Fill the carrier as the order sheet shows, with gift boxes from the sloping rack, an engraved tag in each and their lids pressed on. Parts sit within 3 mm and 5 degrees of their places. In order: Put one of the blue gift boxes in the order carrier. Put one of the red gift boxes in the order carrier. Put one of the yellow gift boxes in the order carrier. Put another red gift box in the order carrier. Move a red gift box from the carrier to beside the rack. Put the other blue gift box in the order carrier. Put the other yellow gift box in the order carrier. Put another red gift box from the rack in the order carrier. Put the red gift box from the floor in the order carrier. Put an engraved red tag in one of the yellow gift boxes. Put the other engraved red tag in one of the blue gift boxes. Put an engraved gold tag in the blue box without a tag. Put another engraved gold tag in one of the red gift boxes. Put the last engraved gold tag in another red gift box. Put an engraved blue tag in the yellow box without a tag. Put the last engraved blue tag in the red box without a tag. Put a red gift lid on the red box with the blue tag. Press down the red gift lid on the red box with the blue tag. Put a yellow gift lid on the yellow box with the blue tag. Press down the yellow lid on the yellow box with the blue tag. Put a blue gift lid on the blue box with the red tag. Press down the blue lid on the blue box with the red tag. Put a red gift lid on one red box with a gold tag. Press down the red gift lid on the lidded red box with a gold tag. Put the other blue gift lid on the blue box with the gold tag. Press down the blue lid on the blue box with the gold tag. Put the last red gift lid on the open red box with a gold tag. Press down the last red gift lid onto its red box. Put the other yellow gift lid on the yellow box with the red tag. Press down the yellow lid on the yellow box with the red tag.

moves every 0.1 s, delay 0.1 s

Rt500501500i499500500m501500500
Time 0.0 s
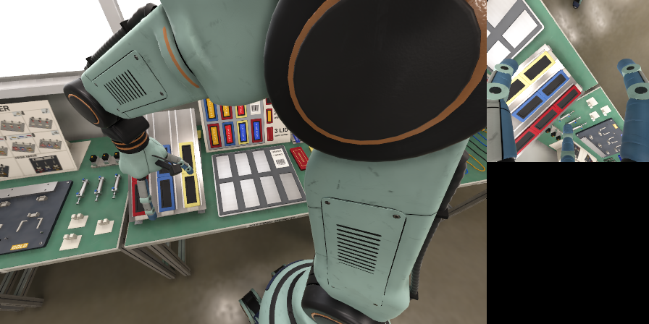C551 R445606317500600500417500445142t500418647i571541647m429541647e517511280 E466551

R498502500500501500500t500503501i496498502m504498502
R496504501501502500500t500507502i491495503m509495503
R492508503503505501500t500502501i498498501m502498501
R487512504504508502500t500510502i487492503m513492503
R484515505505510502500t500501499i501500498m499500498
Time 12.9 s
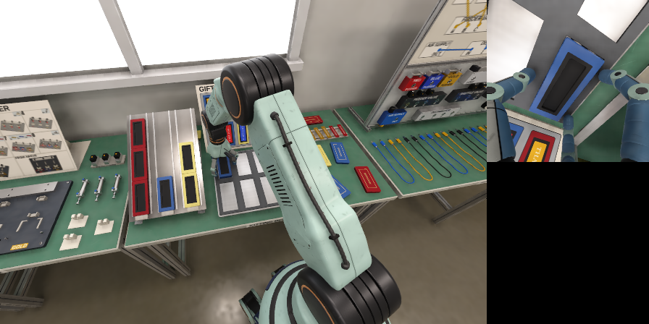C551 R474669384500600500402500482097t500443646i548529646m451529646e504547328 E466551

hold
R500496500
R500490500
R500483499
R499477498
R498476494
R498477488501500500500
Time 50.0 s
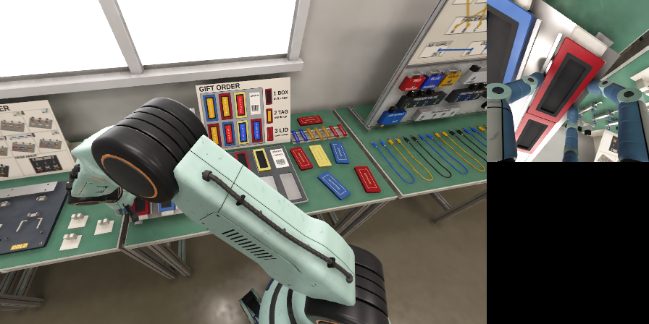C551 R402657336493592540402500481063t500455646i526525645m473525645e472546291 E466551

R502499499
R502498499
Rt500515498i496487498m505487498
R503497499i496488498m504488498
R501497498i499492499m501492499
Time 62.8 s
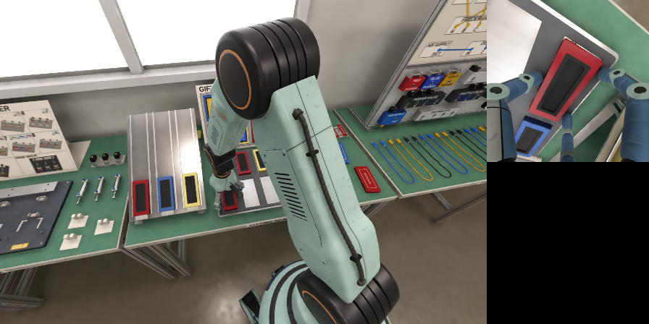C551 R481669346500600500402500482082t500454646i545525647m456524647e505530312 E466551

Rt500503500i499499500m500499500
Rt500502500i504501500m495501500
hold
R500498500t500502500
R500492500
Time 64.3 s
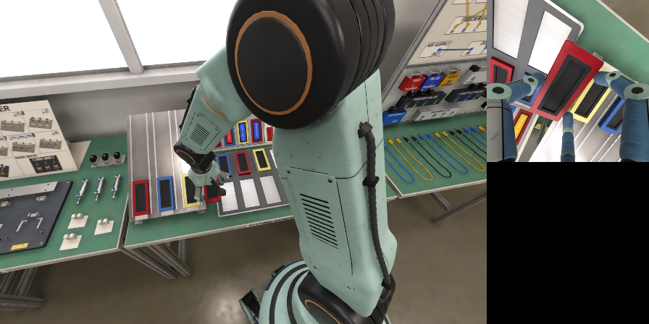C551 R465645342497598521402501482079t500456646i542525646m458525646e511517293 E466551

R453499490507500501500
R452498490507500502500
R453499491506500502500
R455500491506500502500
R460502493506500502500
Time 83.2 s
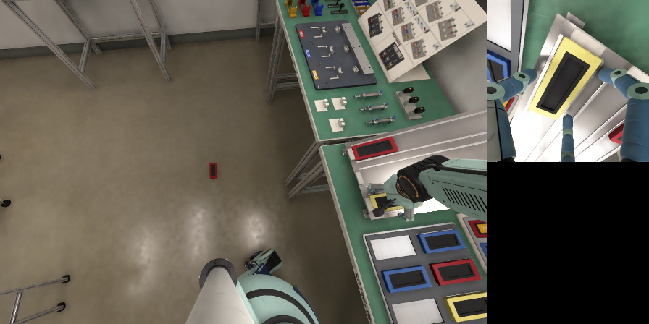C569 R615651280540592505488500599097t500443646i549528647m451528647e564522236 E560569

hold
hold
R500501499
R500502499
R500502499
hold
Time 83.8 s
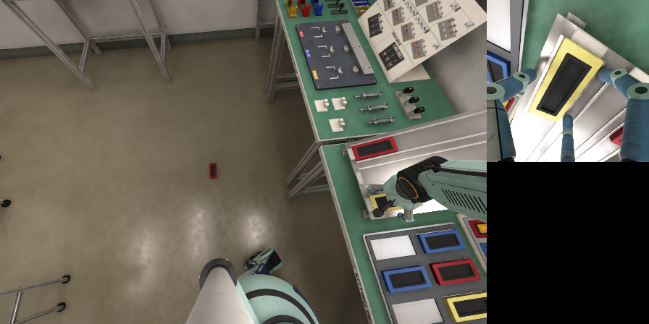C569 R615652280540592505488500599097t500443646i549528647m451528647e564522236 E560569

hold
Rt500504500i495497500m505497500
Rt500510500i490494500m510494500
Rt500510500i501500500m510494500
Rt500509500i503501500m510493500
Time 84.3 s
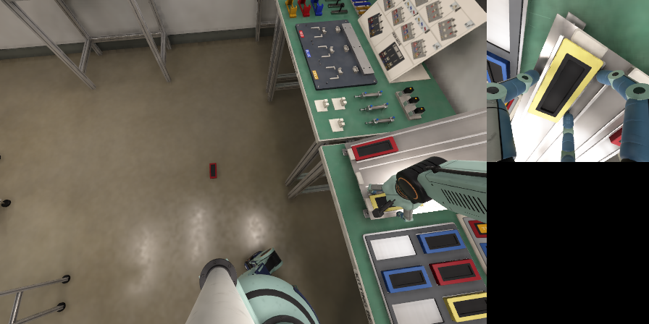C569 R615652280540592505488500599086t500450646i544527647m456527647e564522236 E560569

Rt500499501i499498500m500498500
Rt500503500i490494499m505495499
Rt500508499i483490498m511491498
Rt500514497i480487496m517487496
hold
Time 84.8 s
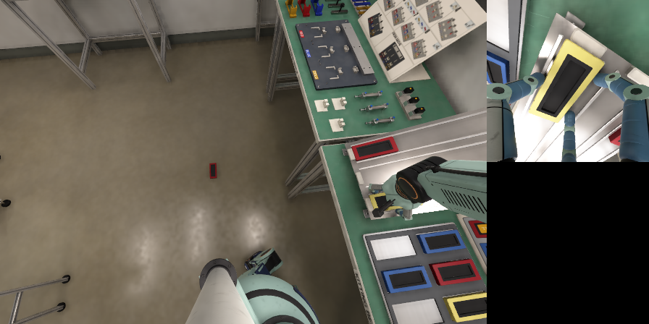C569 R615652280540592505488500599074t500456646i537526646m464526646e564522236 E560569

Ri489488497
hold
Rm506488498
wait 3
R501499498
hold
Rt500518497i491489497m511484496
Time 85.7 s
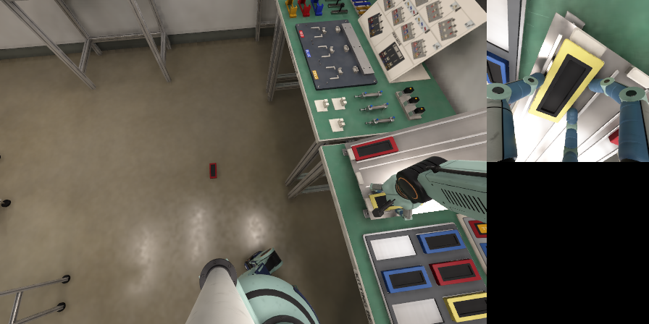C569 R615652280540592505488500599063t500456646i528523645m471526645e564522236 E560569

hold
hold
R500500499t500515497i494489498m503491499
Rt500513498i500492500m498493500
Rt500511499i503493501m496495501
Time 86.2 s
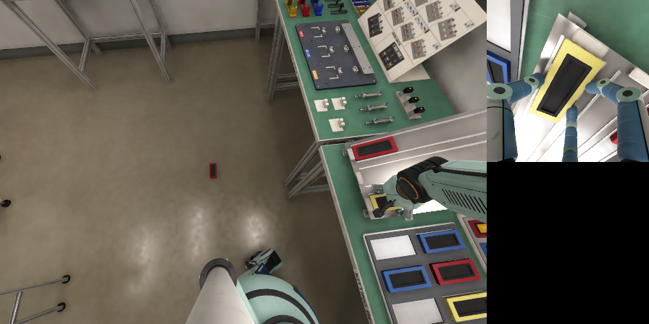C569 R615652280540592505488500599057t500456647i525522644m475522645e564522236 E560569

Rt500509499i505494501m495495501
Rt500509499i505494501m494496501
Rt500508499i506495500m494497501
R500500500t500507499m494497501
R500499500t500508499i503495500m497497500
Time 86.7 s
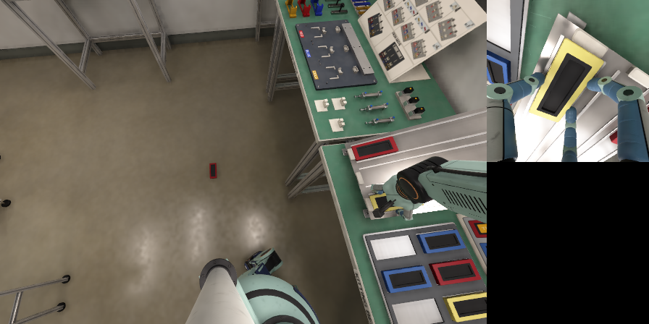C569 R615652280540591505488500599063t500456647i530522646m471523646e564522236 E560569

R499499500t500511498i496493499m503495499
R499498500t500515497i491491497m508492497
R498496500i491491497m509492497
R498495500t500514497i493491497m507493498
R498496500t500513498i496492499m502495500
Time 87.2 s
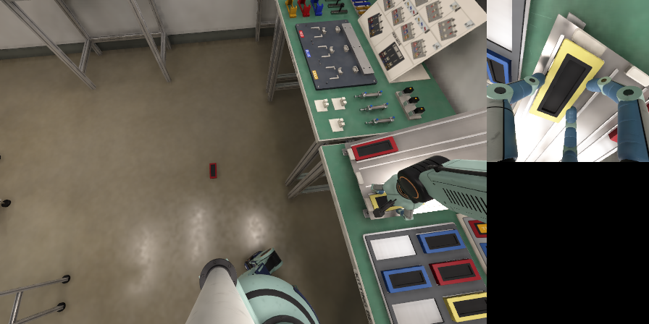C569 R614650280540591505488500599059t500457647i528521645m474522645e563521235 E560569

Rt500511498i500494499m499496500
Rt500509499i501495500m497497501
Rt500508499i502495500m496497501
Rt500507499i503496500m496497501
R500499500m496497500
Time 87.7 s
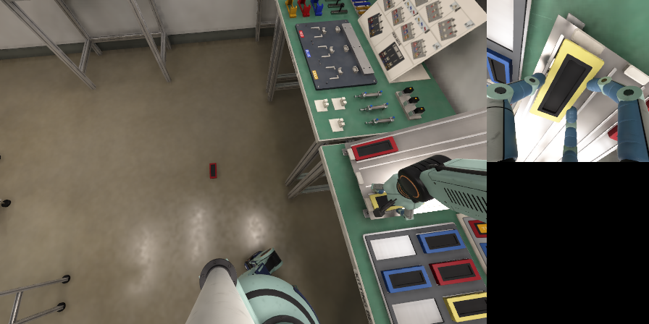C569 R614650280540592505488500599061t500457647i529521646m472523646e563521235 E560569

R498496500
R496491500i499494500m500497500
R493485499t500510498i496493499m504495499
R492481497t500512498i494493498m507494498
R493481492500500502500t500511498m505494498
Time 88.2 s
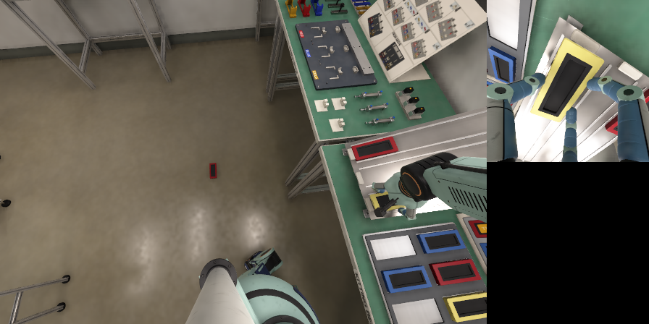C569 R612645279540591505488500599062t500457647i530521646m471524646e560518233 E560569

R496484484499500504500t500510498i497495499m503495499
R503492473499500507500t500509498i498495499m501495500
R508498463499500509500i499496499m500496500
R511499459499500510500t500508499m500496500
R512499459498500511500i497495499
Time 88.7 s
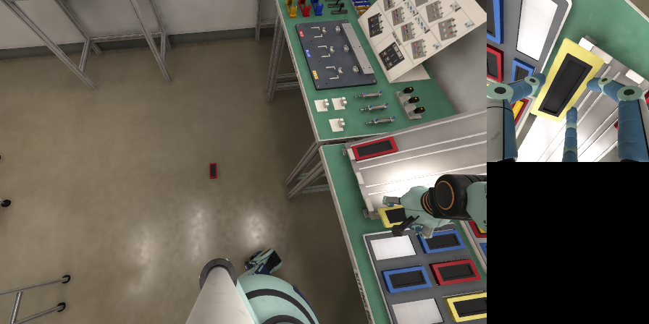C569 R612640266530595504488500599062t500457647i529522645m471524646e558513223 E560569

R511502458498500511500
R509504459498500510500
R508506458498500508500
R507507457499500506500
R505508458499500504500
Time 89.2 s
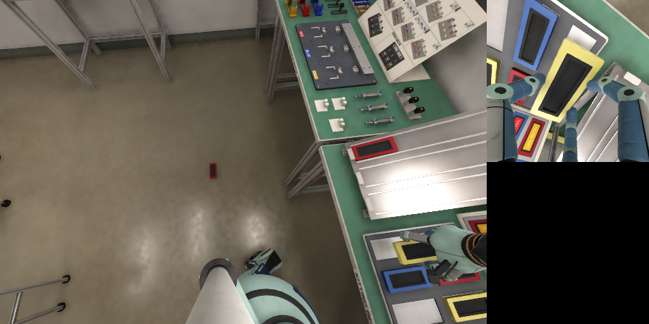C569 R617642243512599502488500599062t500457647i529521645m471524646e562512214 E560569

R503509458499500504500
R503510457499500504500
R504511456499500504500
R504512457499500504500
R504512461499500503500
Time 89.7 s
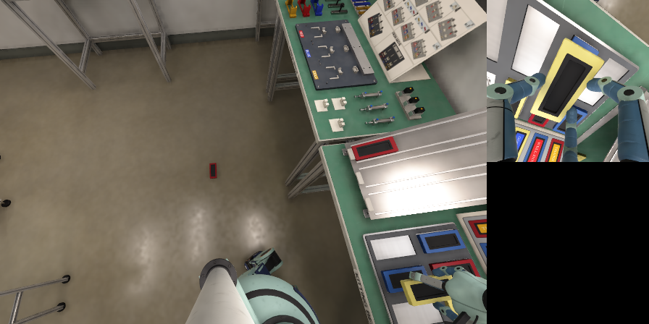C569 R619647219504600501488499599062t500457647i529521645m471524646e568512207 E560569

R503512468498500503500
R502514475
R502517482499500501500t500507499i498496500
R501518487
R501515491
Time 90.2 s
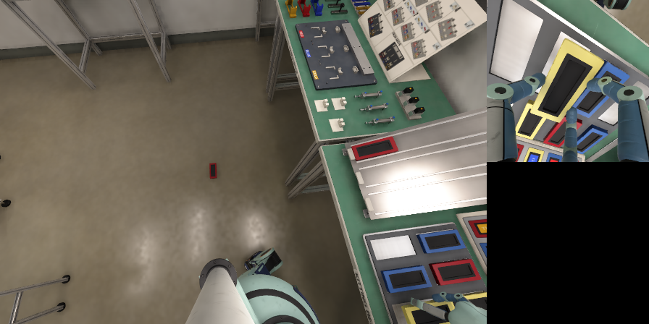C569 R620655204500600500488500599062t500457647i529522646m471524646e576516202 E560569

R500511495i498496499m500495500
R500506498i499497499
Rt500506499
hold
Ri499496500
Rt500508498i498496499m502496499
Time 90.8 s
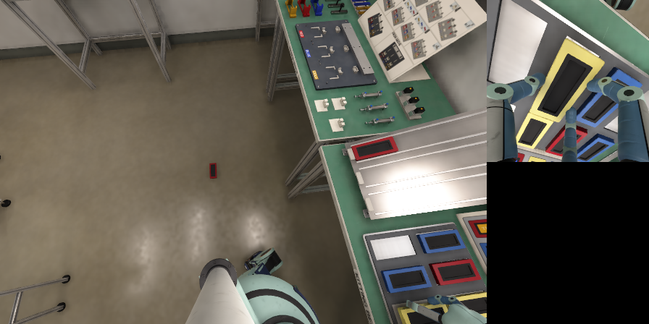C569 R620659202500600500488500599062t500457647i528522645m470523646e580519201 E560569

R500503501t500508499i497495499m503496499
R500507501
R500508501
R500507500500501500500
R500506500
R499506500t500507499i499496500m501496500
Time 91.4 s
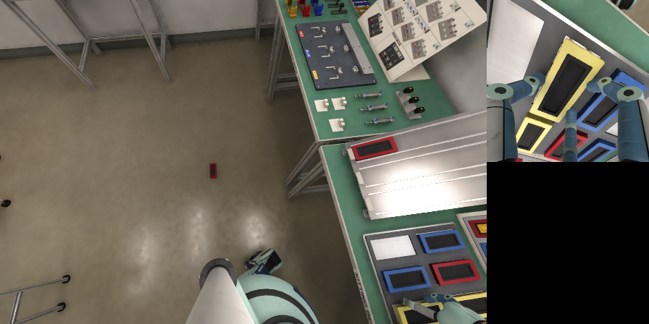C569 R620662203500600500489500599061t500457647i528522645m471524646e583521202 E560569

hold
hold
hold
Rt500506499i499496500
R501499500t500505500i500497500m501497500
Rt500502500i500499500m500499500
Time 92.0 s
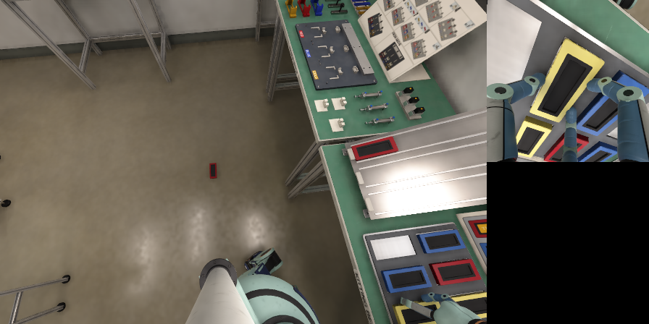C569 R620664203500600500489500599062t500457647i528522646m471524646e584522202 E560569

Rt500499500i501501500m499501500
Rt500497500i503502500m497502500
Rt500495500i505502500m495502500
Rt500486499i517507500m484505500
Rt500490499i516505500m485503500
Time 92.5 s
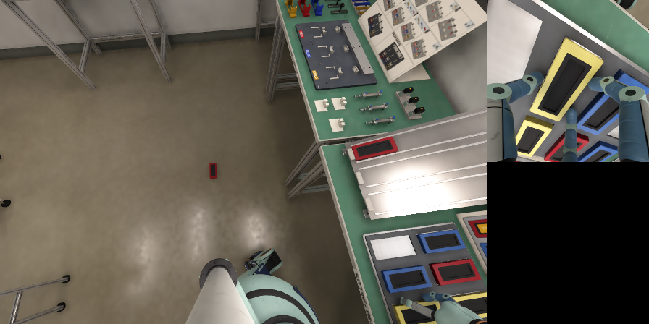C569 R620664203500600500489500599071t500452647i532524646m467526646e584522202 E560569

Rt500495499i512503500
Rt500501500i506500500m495500500
hold
hold
hold
R500496500
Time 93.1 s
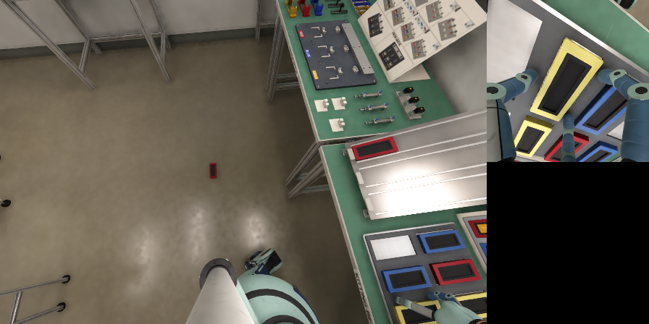C569 R620663203500600500489500599093t500445647i547528646m453528647e584522202 E560569

R500490500
R500484501
R500479502
R499478504
R499479509
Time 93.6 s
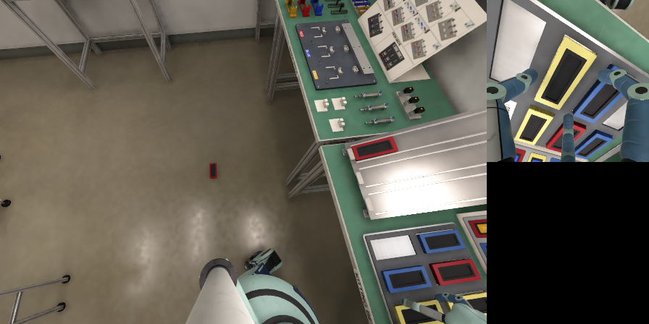C569 R621656203500600500489500599094t500445647i547528646m453528647e578518202 E560569

R497482519500500498500
R495484529500499497500
R493487538501499496500
R492489545501500496500
R492490547501500496500
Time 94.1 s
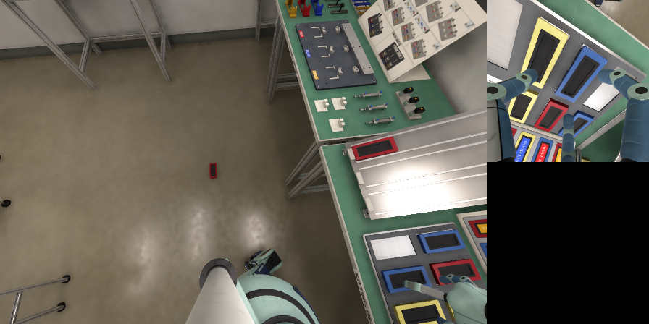C569 R618647218505600500488500599094t500445647i547528646m453528647e568513205 E560569

R492491547501500496500
R493491545501500495500
R493490546502499495500
R493491546502499496500
R493493546501500496500
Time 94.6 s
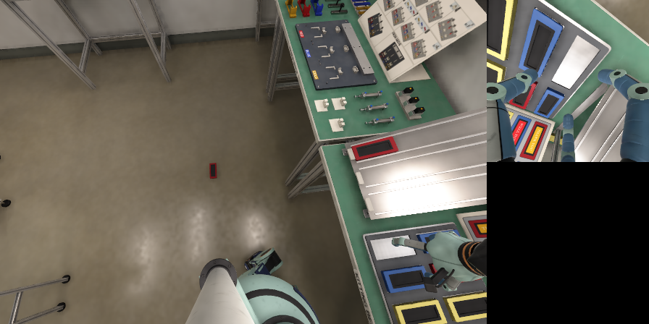C569 R614641244514599501488500599094t500445647i547528646m453528647e561511212 E560569

R494495546501500496500
R494496546501500496500
R493498547501500495500
R492499548502500495500
R492499549502499496500
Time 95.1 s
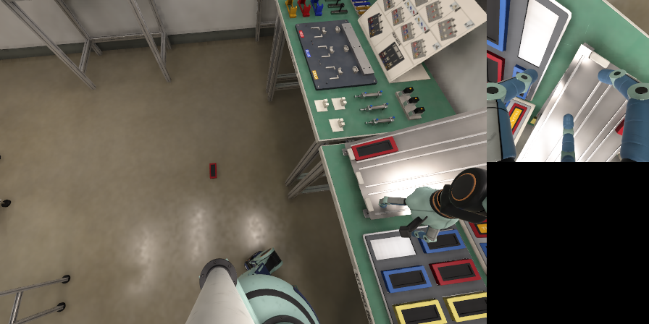C569 R611639269523597502488501599094t500445647i547528646m453528647e559513222 E560569

R492500548501499496500
R493500547501500495500
R493499548501500495500
R493499547501500496500
R493500546501500496500
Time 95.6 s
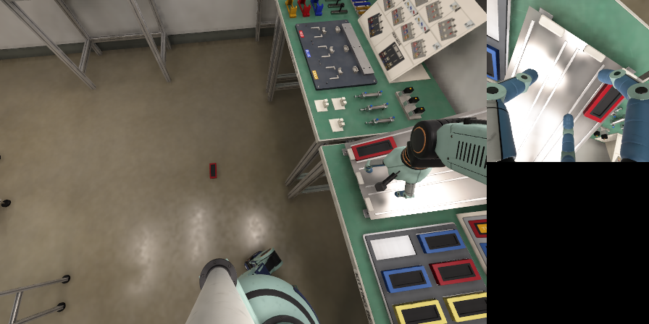C569 R607639296531595503488501599094t500445647i547528646m453528647e559519236 E560569

R494501546501499495500
R495501545502499495500
R497502540502500495500
R499504533501500496500
R502511523
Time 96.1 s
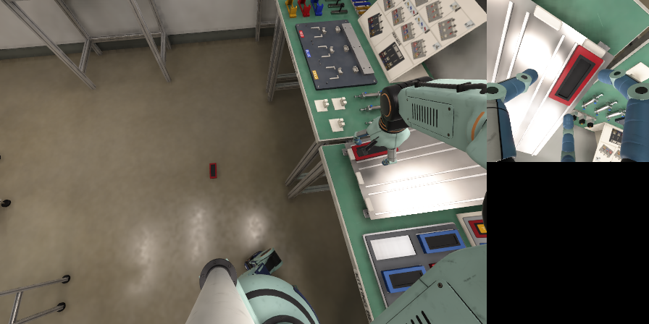C569 R605639319539592504488501599094t500445647i547528646m453528647e557529250 E560569

R506517514501500499500
R508519506
R508519502
R507515501
R505511501
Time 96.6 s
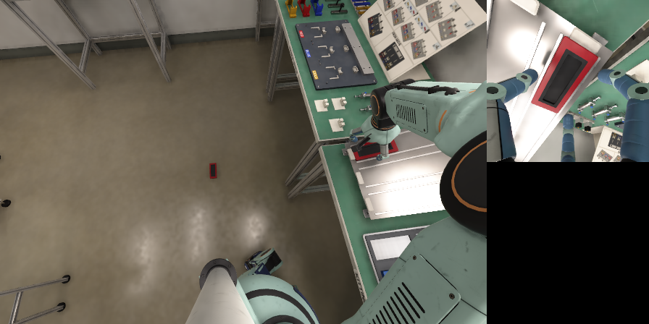C569 R608648325540592504488500599094t500445647i547528646m453528647e559537257 E560569

R504508500
R503507500
R502504500
hold
hold
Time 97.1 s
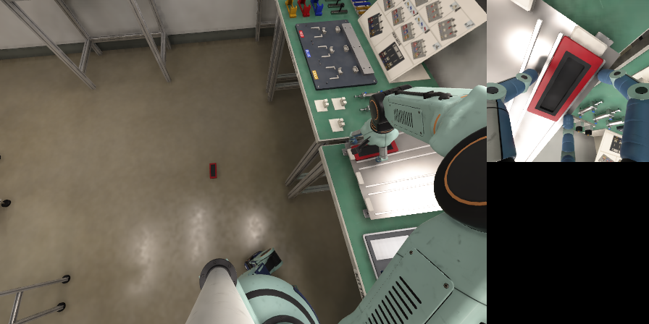C569 R610652325540592505488500599094t500445647i547528646m453528647e561540259 E560569

hold
R500500499
R500500498
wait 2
Rt500506500i494496500m505496500
Rt500513500i489493500m510493500
Rm510493500
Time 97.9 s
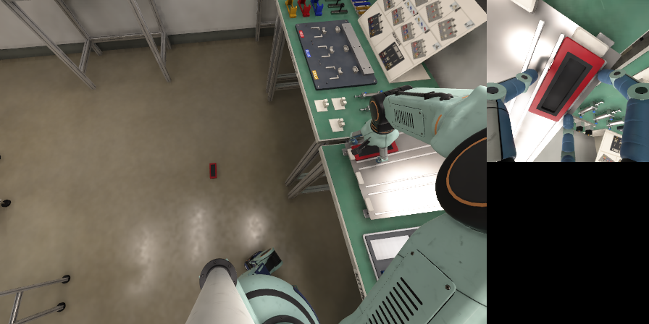C569 R610652325540592505488500599092t500446647i547527646m454528647e561540258 E560569

Rt500506500i491493500m510493500
Ri497498500m504495499
Rt500508498i491494498m509491498
Rt500514497i486491497m514487496
Rm513486497
